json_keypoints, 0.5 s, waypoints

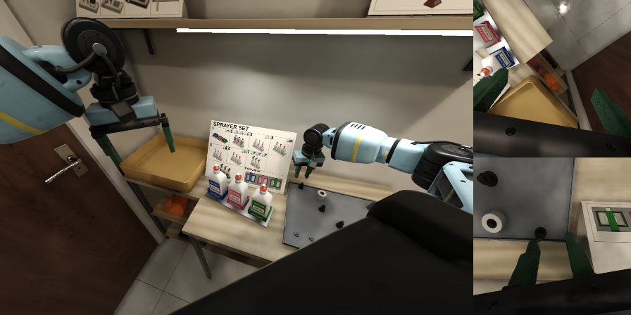R 454 -485 124, -1 0 -100, 42 91 0, 34. L 467 61 405, 0 0 -100, 0 100 0, 110. Base. Camera 109 -32 639, 71 -28 -65, -37 -93 0
{"right": {"points": [455.1, -485.0, 244.1, 442.7, -509.2, 124.1, 465.3, -460.1, 124.1]}, "left": {"points": [466.5, 61.2, 524.8, 466.6, 125.8, 404.6, 466.8, -4.2, 404.9]}, "base": [0.0, 0.0, 0.000]}

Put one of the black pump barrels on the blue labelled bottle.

{"right": {"points": [465.6, -523.5, 198.1, 453.0, -547.5, 78.1, 477.9, -499.6, 78.1]}, "left": {"points": [466.9, 61.1, 524.6, 467.0, 125.8, 404.5, 467.1, -4.2, 404.8]}, "base": [-0.1, -0.1, 0.000]}
